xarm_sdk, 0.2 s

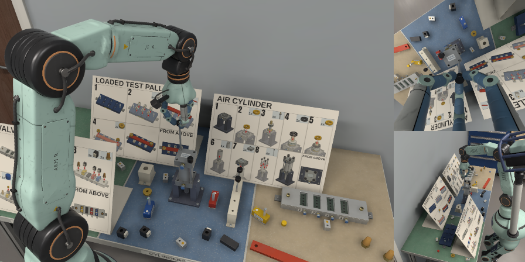R 387 -175 316, -2 1 -100, 83 56 -1, 13, tips 0 -15 146, 13 7 146, -12 7 146. Base. Camera -355 -417 979, 72 18 -67, 25 -97 0
arm.set_servo_cartesian([387.2, -174.6, 316.1, -179.4, -0.9, 124.2])
arm.set_gripper_position(79)
arm.move_thumb(0.0, -14.6, 145.8)
arm.move_index(13.3, 7.3, 146.1)
arm.move_middle(-12.2, 6.7, 145.7)
base.move(0.0, 0.0, 0.0)

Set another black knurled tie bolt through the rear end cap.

arm.set_servo_cartesian([387.1, -174.5, 314.8, -179.4, -0.9, 124.2])
arm.set_gripper_position(1)
arm.move_thumb(0.0, -7.4, 142.2)
arm.move_index(5.1, 1.2, 141.2)
arm.move_middle(-4.9, 2.6, 141.7)
base.move(0.1, 0.0, 0.0)
